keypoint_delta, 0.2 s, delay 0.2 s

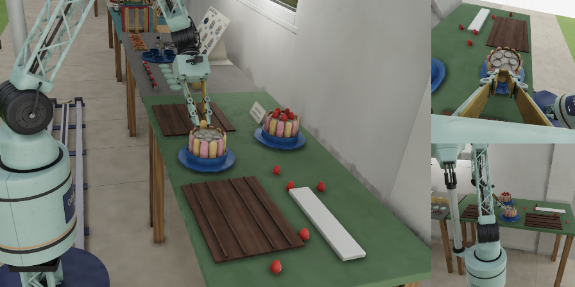R -8 629 1338, 24 71 -66, -94 0 -35, 25. Base. Camera 743, 3 47 88, 100 -7 0

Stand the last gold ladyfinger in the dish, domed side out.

R500502500496500498504500501 B500500500
